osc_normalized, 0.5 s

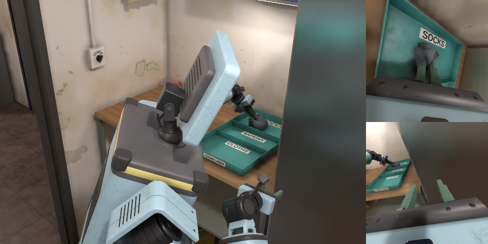R 406 31 185, 64 72 -27, 74 -67 0, 50. L 521 778 57, 65 -8 -75, 57 -61 55, 8. Base. Camera 77 -955 969, 4 88 -47, 100 -5 0

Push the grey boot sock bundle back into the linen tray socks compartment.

[0.000, 0.000, 0.000, 0.000, 0.000, 0.000, 0.09, -0.043, 0.030, -0.018, 0.064, -0.016, 0.034, 0.89, 0.000, 0.000, 0.000]
